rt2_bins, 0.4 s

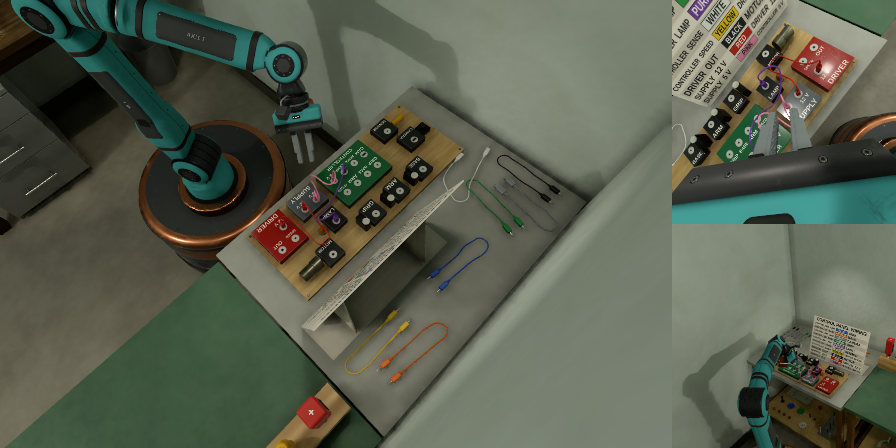R 486 234 158, 55 -24 -80, -48 -87 -7, 17. Camera 1059 23 1019, -39 18 -90, 55 84 -7

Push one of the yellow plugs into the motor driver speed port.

0 144 80 135 147 152 90 209
